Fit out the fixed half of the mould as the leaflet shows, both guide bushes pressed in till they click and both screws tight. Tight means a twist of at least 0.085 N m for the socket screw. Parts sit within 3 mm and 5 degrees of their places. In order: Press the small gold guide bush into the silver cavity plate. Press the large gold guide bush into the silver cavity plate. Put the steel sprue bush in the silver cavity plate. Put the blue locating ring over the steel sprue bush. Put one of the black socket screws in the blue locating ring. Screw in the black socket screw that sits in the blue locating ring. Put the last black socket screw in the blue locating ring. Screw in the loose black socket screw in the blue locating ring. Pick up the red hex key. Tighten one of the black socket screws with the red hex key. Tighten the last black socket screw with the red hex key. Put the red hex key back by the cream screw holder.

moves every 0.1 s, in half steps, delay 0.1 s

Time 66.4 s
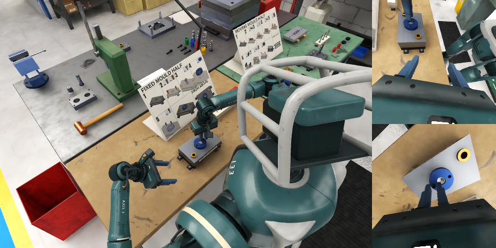C551 R514719403500600500415500447015e585660429 L479705355570564531541500409073e449692267

R500500500501392498500
R500500500501392498500e496478505
R499500502500400500500
R500500500500438500500
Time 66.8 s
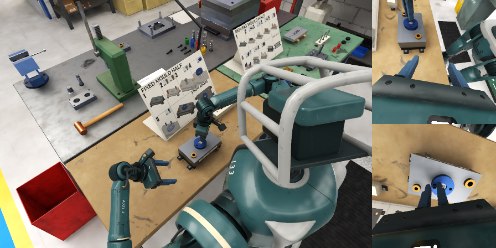C551 R514719403500600500479501402015e584657430 L479705355570564531541500409073e449692267

R500500500500476500500
hold
hold
R500500500500546500491
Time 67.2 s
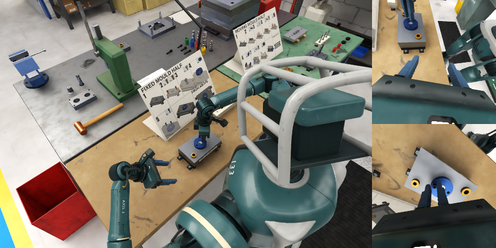C551 R514719403500600500498500400015e584655430 L479705355570564531541500409073e449692267

R500500500500590500500
R502500501500606500500
R501500503500608500500
R501500503499610502500
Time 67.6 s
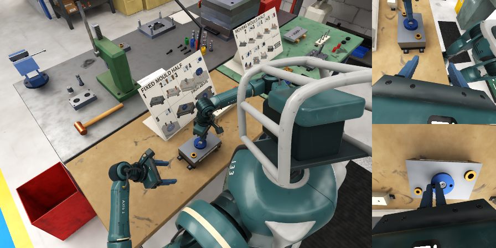C551 R514719403500600500440500420009e584657429 L479705355570564531541500409073e449692267

R501502503499610502500
R501502503500608500500
R499502502500608500500
R499502502500608500500
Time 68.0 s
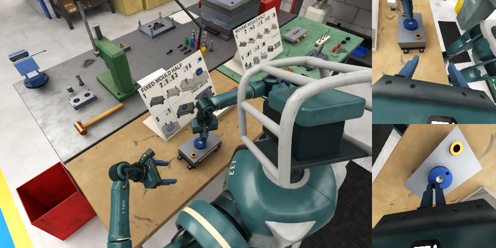C551 R514719403501600500400500498008e585661429 L479705355570564531541500409073e449692267

R499502502502608501500
R499502502502608501500
R499502502501608503500
R499502502499608502500
